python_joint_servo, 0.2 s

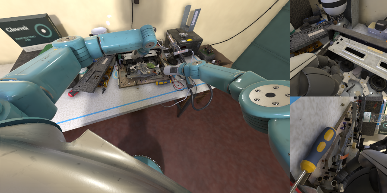R joints 99 -10 -133 35 -162 -24 -151, 702 126 49, 71 28 -64, -37 93 0, 11, tips 15 35 124, 21 59 126, 4 64 125. L joints 92 37 -80 84 51 -99 156, 656 287 97, 46 -17 -87, 19 -94 28, 0, tips 33 -78 94, 29 -109 121, 5 -40 64. Torso joints 184. Camera 187 32 484, 50 26 -83, 45 -89 0
right.servo_j([1.736, -0.181, -2.321, 0.617, -2.822, -0.419, -2.629])
right.gripper.move(0.011)
right.move_thumb(0.015, 0.035, 0.124)
right.move_index(0.021, 0.059, 0.126)
right.move_middle(0.004, 0.064, 0.125)
left.servo_j([1.597, 0.644, -1.396, 1.470, 0.882, -1.730, 2.727])
left.gripper.move(0.000)
left.move_thumb(0.033, -0.078, 0.094)
left.move_index(0.029, -0.109, 0.121)
left.move_middle(0.005, -0.040, 0.064)
torso.move(0.184)

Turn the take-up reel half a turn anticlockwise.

right.servo_j([1.737, -0.180, -2.321, 0.619, -2.822, -0.416, -2.629])
right.gripper.move(0.000)
right.move_thumb(0.016, 0.047, 0.120)
right.move_index(0.020, 0.050, 0.123)
right.move_middle(0.004, 0.061, 0.124)
left.servo_j([1.563, 0.675, -1.399, 1.425, 0.852, -1.659, 2.687])
left.move_thumb(0.033, -0.079, 0.095)
left.move_index(0.029, -0.110, 0.121)
left.move_middle(0.005, -0.041, 0.064)
